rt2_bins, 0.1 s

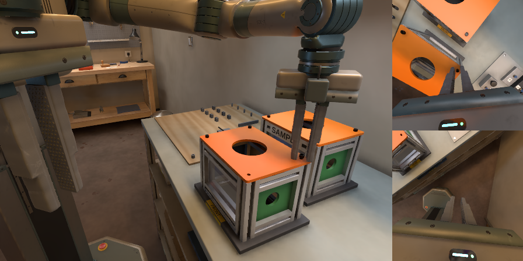R 466 -281 273, 0 0 -100, 0 -100 0, 20. L 744 33 184, 0 0 -100, 100 -5 0, 17. Base. Camera 671 -416 422, -30 86 -41, 95 32 -3

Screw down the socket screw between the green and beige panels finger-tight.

0 128 128 128 128 128 128 216 128 128 128 128 128 151 220 128 128 128
